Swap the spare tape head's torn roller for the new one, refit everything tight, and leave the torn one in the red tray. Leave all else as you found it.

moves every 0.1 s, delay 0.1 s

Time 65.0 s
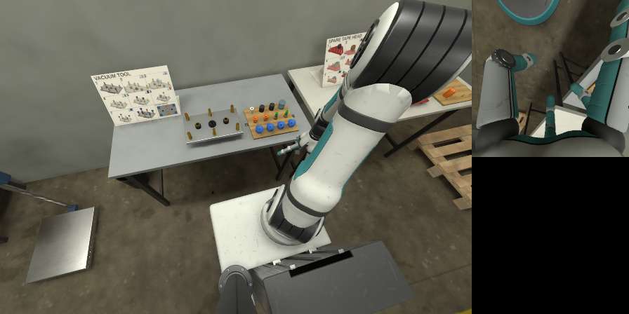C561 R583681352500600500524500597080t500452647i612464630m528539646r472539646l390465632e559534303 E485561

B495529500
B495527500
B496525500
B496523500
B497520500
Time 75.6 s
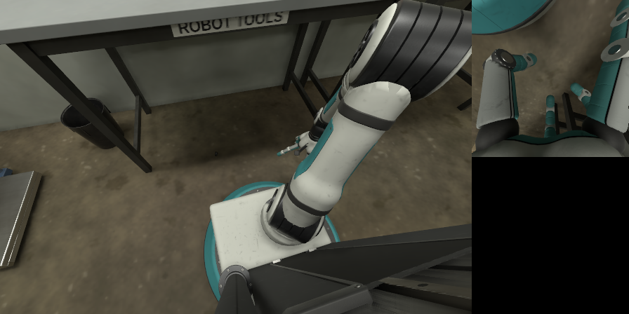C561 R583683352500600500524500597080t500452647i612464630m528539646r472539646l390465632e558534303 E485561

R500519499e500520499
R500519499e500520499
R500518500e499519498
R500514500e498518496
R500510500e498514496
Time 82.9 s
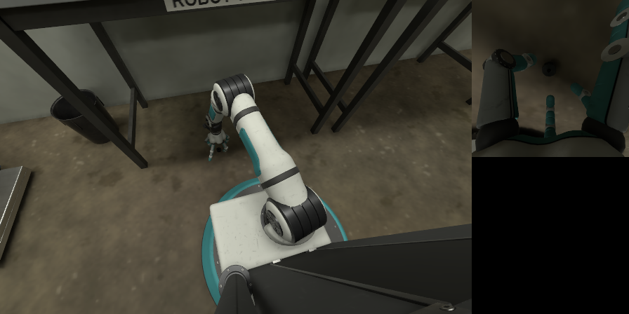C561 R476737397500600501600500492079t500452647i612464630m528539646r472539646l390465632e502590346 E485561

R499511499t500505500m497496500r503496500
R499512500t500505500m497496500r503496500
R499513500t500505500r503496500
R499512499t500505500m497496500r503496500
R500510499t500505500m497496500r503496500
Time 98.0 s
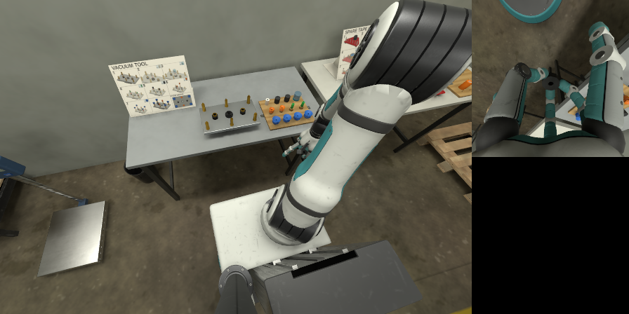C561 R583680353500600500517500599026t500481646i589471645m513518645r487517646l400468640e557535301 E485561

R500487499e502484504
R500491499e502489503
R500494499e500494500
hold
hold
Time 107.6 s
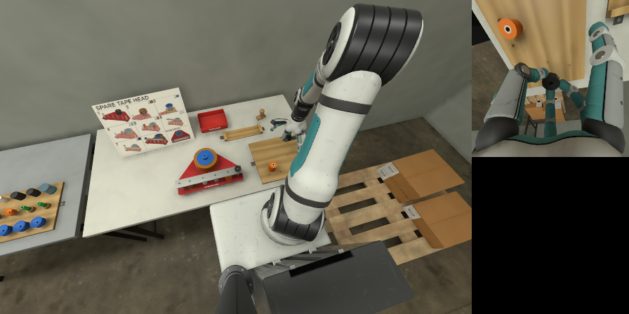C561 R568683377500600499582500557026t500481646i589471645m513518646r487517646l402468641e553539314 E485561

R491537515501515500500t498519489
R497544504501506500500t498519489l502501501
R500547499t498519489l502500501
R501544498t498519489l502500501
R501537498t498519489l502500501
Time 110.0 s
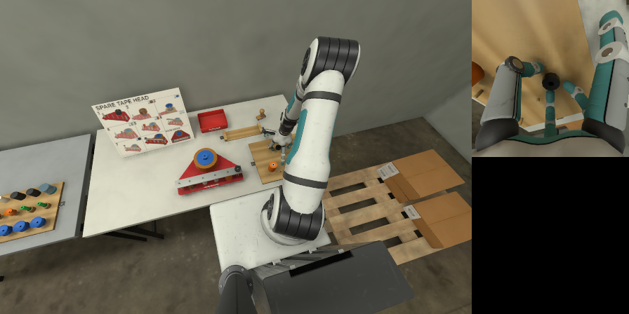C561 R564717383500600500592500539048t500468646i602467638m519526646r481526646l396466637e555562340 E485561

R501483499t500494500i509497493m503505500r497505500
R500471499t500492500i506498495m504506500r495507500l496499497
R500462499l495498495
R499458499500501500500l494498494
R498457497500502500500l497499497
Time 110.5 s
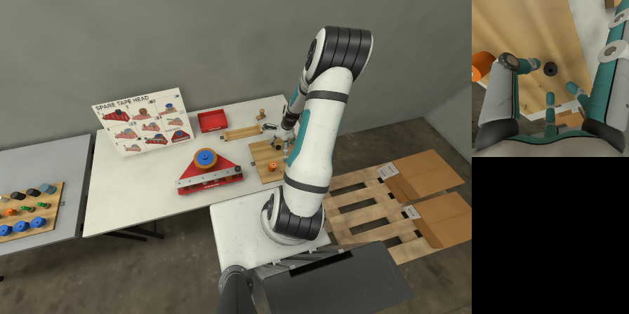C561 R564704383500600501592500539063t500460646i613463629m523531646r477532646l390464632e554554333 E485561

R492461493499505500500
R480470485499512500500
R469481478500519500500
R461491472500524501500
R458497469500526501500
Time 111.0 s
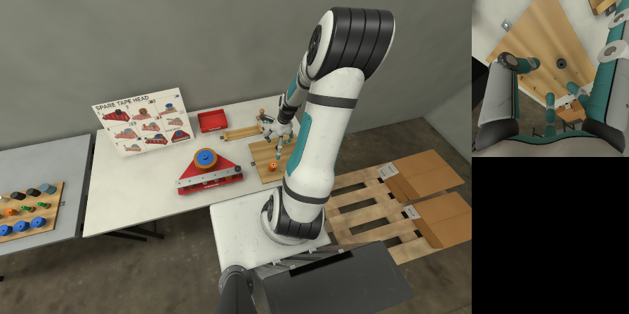C561 R552688374500600500599500513064t500460646i613464630m523532646r476533646l387464629e546540317 E485561

R458499469500527500500
R459499468500527500500
R459499468500527501500
R458499469500527501500
R458500469499527501500
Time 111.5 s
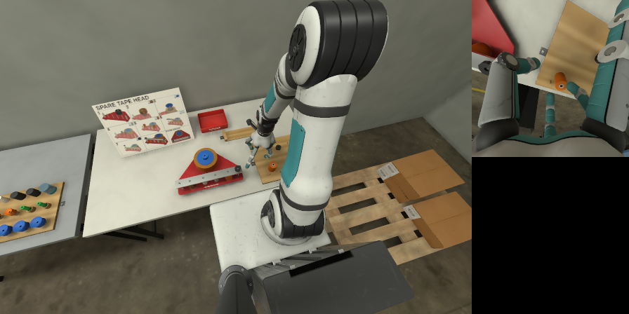C561 R531687359501600501595500467064t500460646i612464630m523532646r476533646l388464629e538536310 E485561

R459500469499526501500
R460499470500526501500
R463499473500524501500
R472499478500519501500
R482500485500513501500
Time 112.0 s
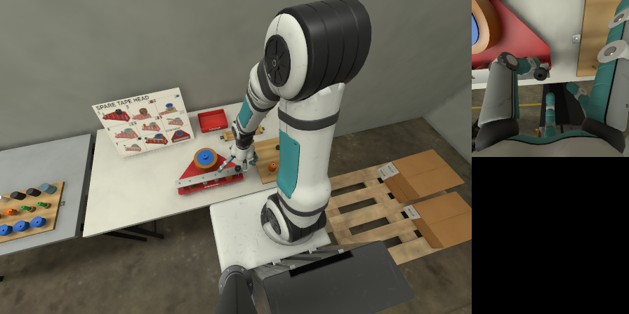C561 R509687342501600501568500426064t500460646i612464630m523532646r476533646l388464629e527533301 E485561

R492499494
R499499499
hold
hold
hold
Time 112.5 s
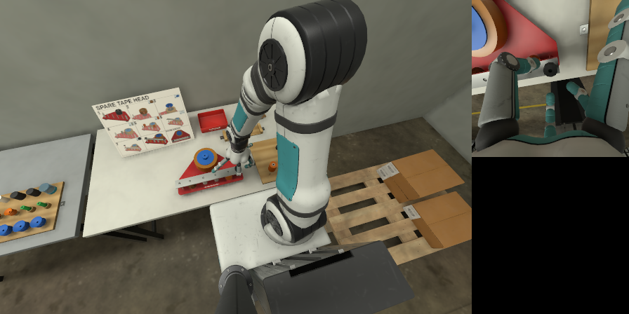C561 R506688340500600501564500423064t500460646i612464630m523532646r476533646l388464629e526533300 E485561

R501508499t500502500m499499500r501498500
R502516499t500504500m498497500r503496500
R502520499t500504500
R502519500t500504500m498497500r503497500
R502515499t500504500m498497500r503496500
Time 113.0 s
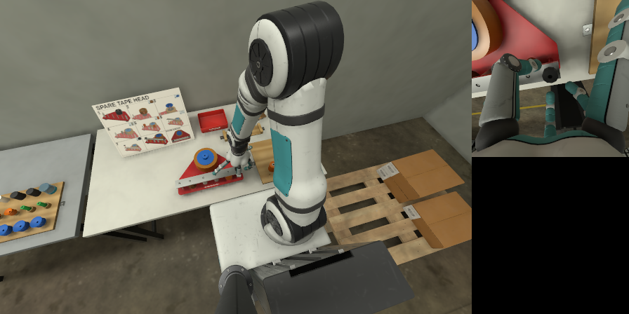C561 R506695340500600500564500423057t500463646i612464630m522530646r479529646l388464629e523536306 E485561

R502509499t500504500m498497500
R501503499t500504500m498497500r502496500
Rt500504500m498497500r503496500
Rt500504500m498497500
Rt500504500m498497500r503496500
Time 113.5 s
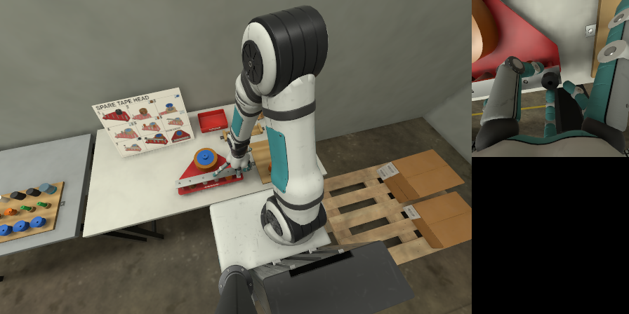C561 R506698340500600501564500423046t500469646i612464630m519526646r482524646l388464629e521539311 E485561

Rt500504500m498497500r503496500
Rt500504500m498497500r503496500
Rt500504500m498497500r503496500
Rt500504500m498497500r503496500
Rt500504500m498497500r503496500
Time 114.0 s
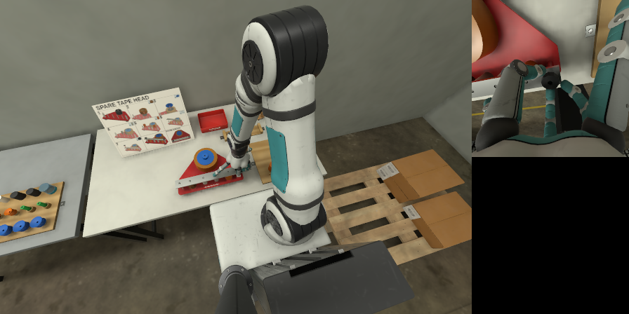C561 R506698340500600501564500423034t500475646i612464630m516522646r486519647l388464629e521539311 E485561

Rt500504500m498497500r500499500
Rt500502500m498497500
Rt500499500m497497500r500500499
Rm497497501
Rt500507497m497496498r504494497
R502500499t500522488i497501502m490486490r512484490l505501504
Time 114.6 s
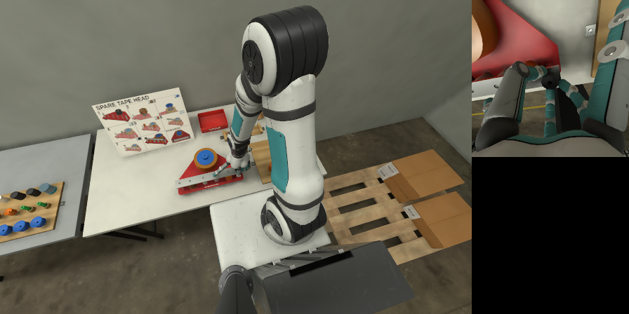C561 R506698340500600500564500423030t500477647i612464630m513518647r486519647l388464629e521539311 E485561

Rt500528482i494502505m486480484r516479485l506502505
R502499499i492503507m486481486l506502505
Rt500526483i494502505l506502505
Ri496501503m486483487l506502505
Rt500528480m485481484r517477482l506502504
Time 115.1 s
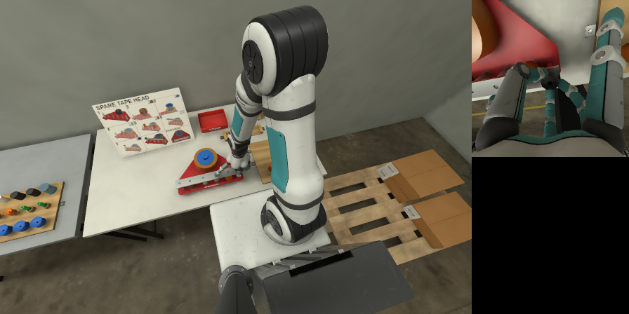C561 R507698340500600501564500423025t500480646i602467638m512516645r487517646l395466635e521539311 E485561

R502499499500498500500t500533475m482477480r520474478l506502504
R502499499500494500500t500534473i499500501m481476479r521473476l506502504
R502499499500484500500t500534474l507502504
R502499499500473500500l507502504
R502498498500462500500r522473476l507502504
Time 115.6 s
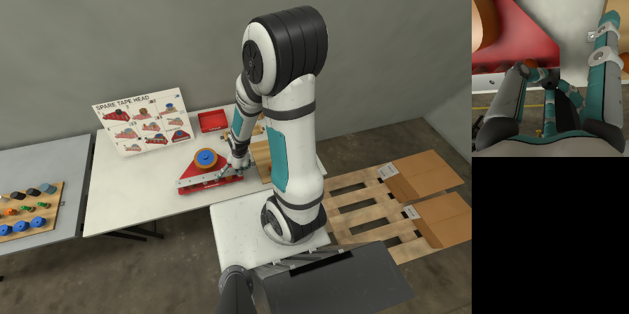C561 R507698340500600500580500440024t500481645i599468640m512516645r487517646l405469642e522539311 E485561

R502498498500454500500m482477480l506502503
R502499498500449500500
R503499498500448500500
R503499499500448500500
R503499499500447500500
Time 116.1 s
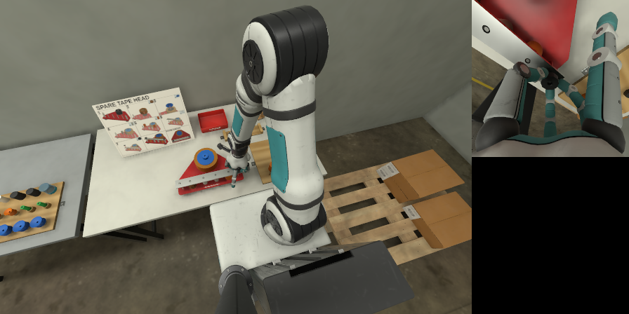C561 R507698340500600500596500527024t500480645i599468641m512516645r488517646l411471645e522539311 E485561

R503499499500447500500
R503499499500448500500
R503499499500448500500m479478480
R503499499500448500500
R503499500500448500500
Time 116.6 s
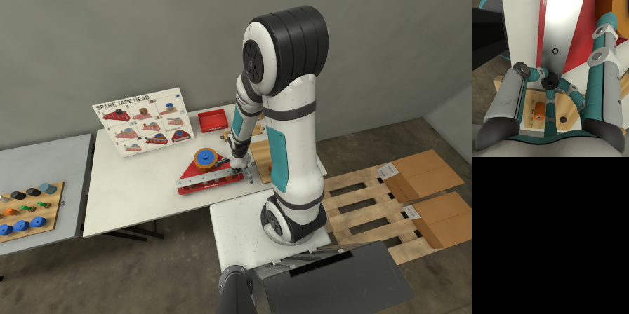C561 R507698340499600500541500591024t500480645i599468641m514515645r489517646l411471645e522539311 E485561

R503499500500448500500
R503499500500447500500
R503499500500447500500
R503499500500448500500m477479479
R502499500500448500500
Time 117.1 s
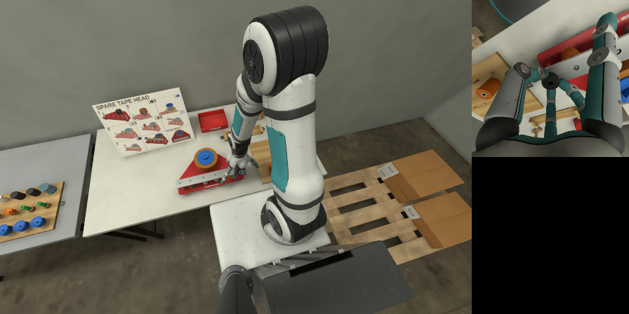C561 R507698340500600499447500585024t500481645i599468641m514516646r489518646l411471645e522539311 E485561

R502499500500448500500
R502499500500448500500
R502499500500448500500
R502499501500447500500
R502499501501447500500
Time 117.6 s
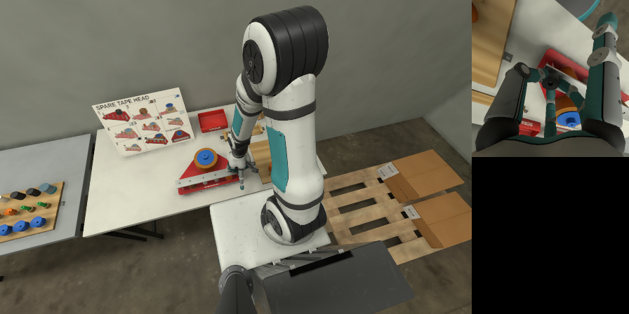C561 R507698340500600499400500504025t500482645i599468641m512517646r488518646l411471645e522539311 E485561

R502499500501448500500r521471475
R501499500500448500500
R501499500500448500500
R501499500500448500500m480478480r523472474
R501499500500448500500
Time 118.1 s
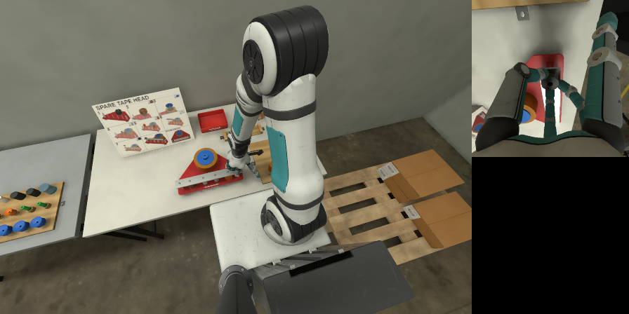C561 R507698340500600500441500419025t500481645i599468641m511517645r486517646l411471645e521539311 E485561

R501499500501448500500
R501499499501452500500
R501499499500464500500
R502500499500478500500
R502500498500490500500t500532475m480478481r524472474
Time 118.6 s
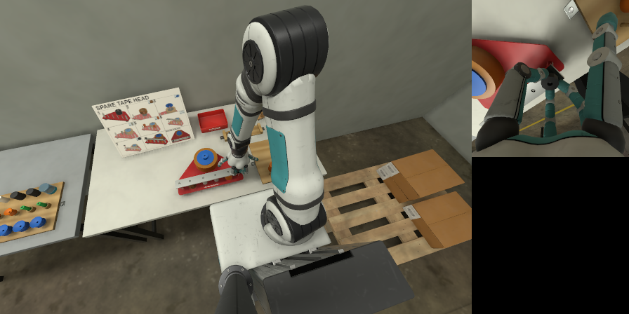C561 R507698340500600500519500402025t500481645i599468641m511517645r487517646l411471645e521539311 E485561

hold
hold
R502499498500501500500t500523486m486485489r517481485
R502499498500502500500t500506497i501500500m497496498r505495497
Rt500499500m500501500r500500501
R502500498500503500500r499500500
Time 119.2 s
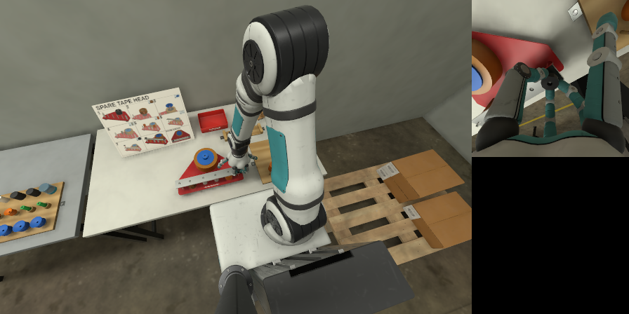C561 R507698340500600500523500403026t500481646i599468641m511518646r486518646l411471645e522539311 E485561

R501500499500505500500t500500499m500501499r500501499
R501499499500508500500i499500501r500501499
R501499499500518500500t500498499m502503500r498503500
R501499499500529500500t500492500i505498496m505507501r496506500l490497495
R502499499501540500500t500490500i507498494l484495491
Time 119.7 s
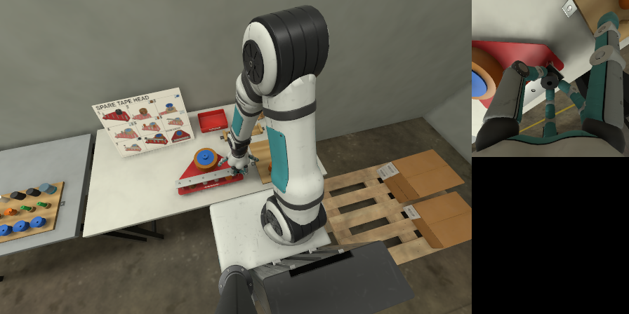C561 R507698340500600500507500400030t500477646i599468641m513519645r485519646l411471645e521539311 E485561

R502499500501548500500t500492501i506498496m504504501l482494488
R501499500500551500500t500497501i511497491l488496491
R501499500500552500500l491497492
R501499499500552500500i508497493l494498495
R501499499500552500500i505498496m501501500
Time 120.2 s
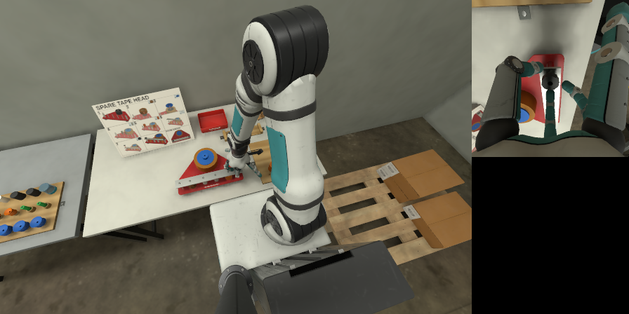C561 R507698340501600500422500438046t500468646i609465633m518525646r482525646l391464632e521539311 E485561

R501500499500552500500l498499498
R501500500500552500500l499500499
R502499500500552500500i501500499
R502499499500552500500
R501499499500552500500
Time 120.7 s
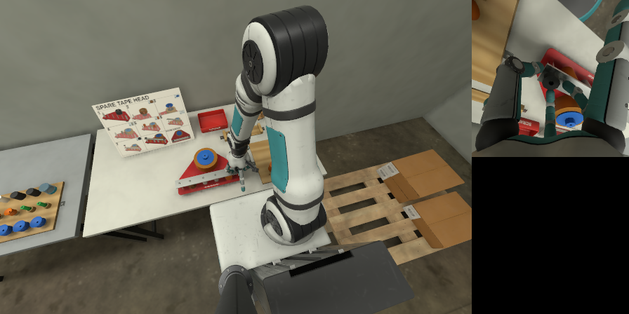C561 R507698340501600500402501521047t500468646i611464631m518526647r482525646l388464629e521539311 E485561

R501499499500552500500
R501499499500552500500
R501499499501552500500
R501499500501551500500
R502500500500551501500
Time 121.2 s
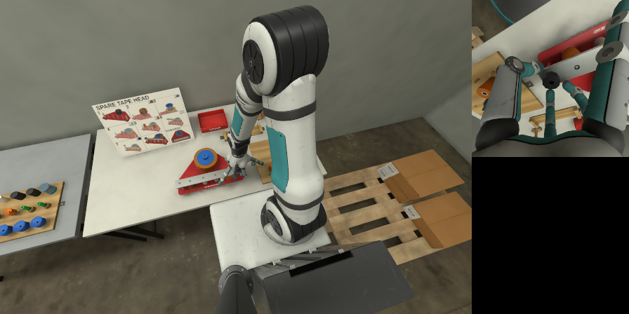C561 R506698340500600500473500596047t500468646i611464631m518526647r482525646l387464629e521539310 E485561

R502500499500552501500
R502499499500552500500
R501499499500552500500
R501499499500552500500
R501499499500552500500
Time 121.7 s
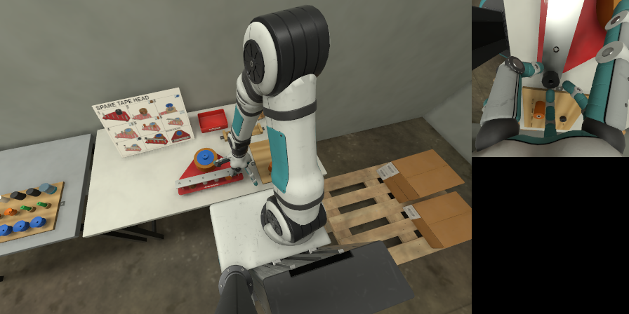C561 R507698340500600500565500576047t500468646i611464631m518526647r482525646l387464629e522539311 E485561

R501499500500552500500
R501500500500552500500
R502500499501551500500
R501499499501551500500
R501499499500552500500
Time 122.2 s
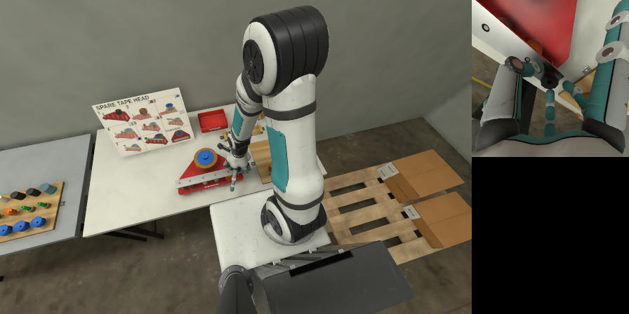C561 R507698340500600500600500498047t500468646i611464631m518526647r482525646l387464629e522539311 E485561

R501499499500552500500
R502499499500542500500
R502499499500529500500
R501499500500516500500
hold
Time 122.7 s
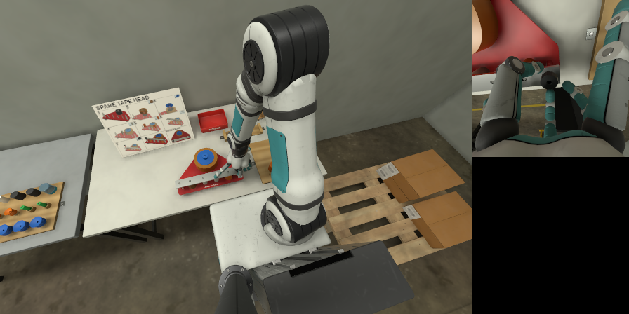C561 R507698340500600500567500426047t500468646i611464631m518526647r482525646l387464629e522539311 E485561

hold
hold
R502500499500499500500t500504500m498497500r502497500
R502500499500498500500t500505500m497496500
Rt500505500r503497500
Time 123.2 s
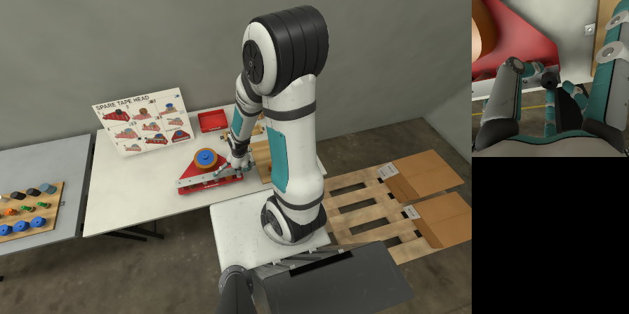C561 R507698340500600500564500423044t500470647i611464631m518525647r482524646l387464629e521539311 E485561

R501499499500498501500t500505500m497496500r503497500
R501499499500498501500t500505500m497496500r503497500
R501499499501497500500t500505500m497496500r502496500
R501499500501496500500t500505500m497496500r502496500
R502499499500494500500t500499500m497496500r502496500
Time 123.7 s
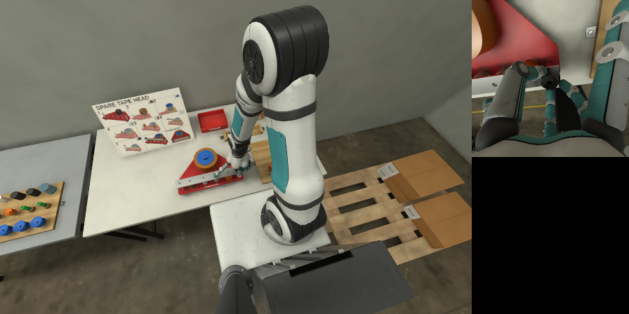C561 R506698340500600501567500426031t500477647i611464631m513519647r486519646l387464629e521539311 E485561

R502499499500490500500t500499500m497495500r501498500
R501499499500480500500t500509496i501500499m497495497r504495497l501500501
R501500499500470500500t500525486i499500501m490485489r512486490l504501504
R501500500500460500500t500536474i496501503m483476479r519477480l506502505
R502499499500453500500t500537471i494502505m482473477r520474478l506502505
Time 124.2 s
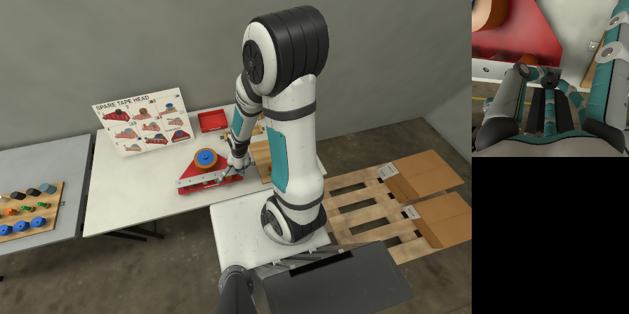C561 R506698340500600501590500456026t500479646i610464632m511516646r487517646l389464631e521539311 E485561

R502499498500450500500i493502506l506502505
R502498498500449500500t500535473i494502505m482475478l506502505
R503498498499448500500i494502505m481475478r519474478l506502505
R503499499499448500500l506502504
R503499499500449500500l505502504
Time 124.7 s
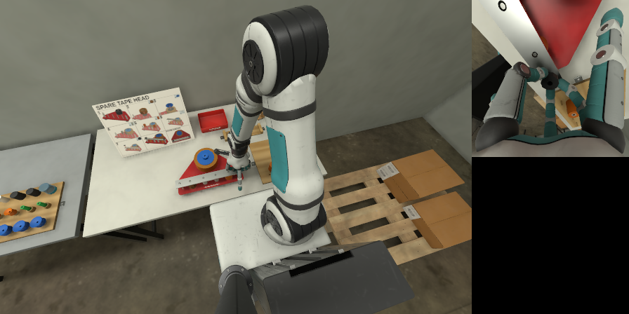C561 R507698340500600500588500548024t500480646i601467639m512515646r488517646l398467638e522539311 E485561

R503498499500449500500
R503498499500449500500m480476478l504501502
R503499499500449500500m479476478l500499500
R503499499500448500500
R503499499500448500500
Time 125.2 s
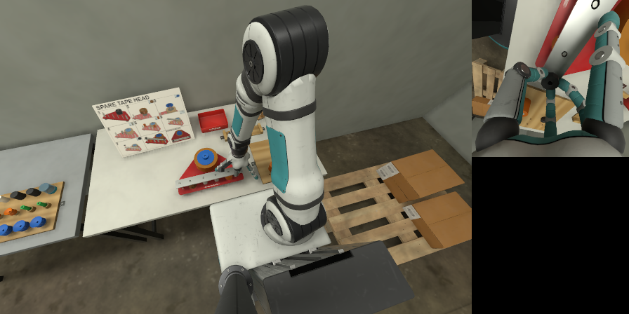C561 R507698340500600500500500600024t500480646i600468640m513515646r489517646l403468642e522539311 E485561

R503499500500448500500
R503499500500447500500m478476477r516473478
R503499500500447500500
R503499500500446500500
R503499500500446500500
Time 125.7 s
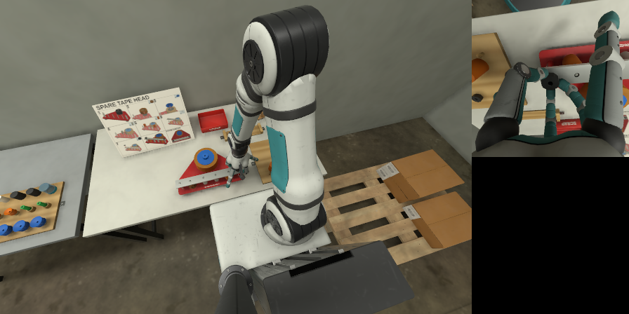C561 R507698340500600500416500554024t500481645i600468640m513516646r488517646l401467641e522539311 E485561

R503499500500446500500
R502499501500446500500
R502499501500446500500t500533475r519472477
R502499501501447500500
R501499501501448500500
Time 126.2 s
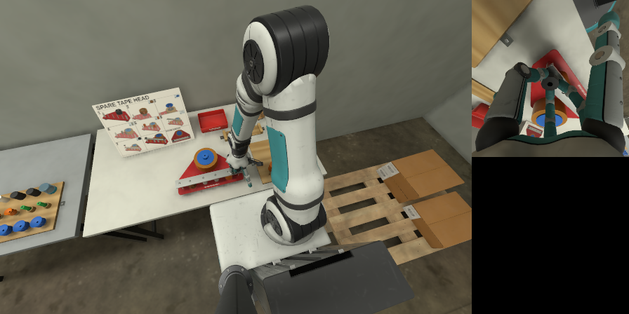C561 R507698340500600500409500457025t500481645i600468640m511517646r486517646l401467641e522539311 E485561

R501499501500448500500
R501499500500449500500
R501499500501449500500
R501499500501448500500
R501499500500452500500
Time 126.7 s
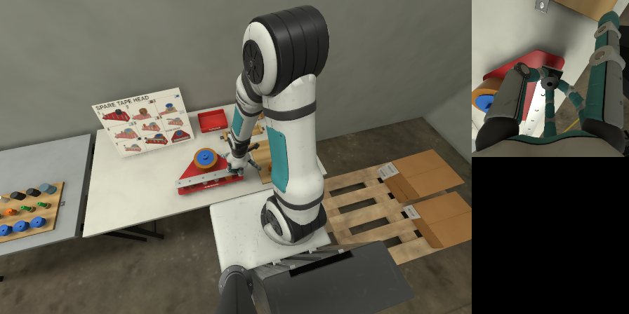C561 R507698340500600500475500403024t500481645i600468640m511517646r486517646l401467641e521539311 E485561

R501499499500464500500
R501499499500476500500
R501499499500488500500
hold
hold
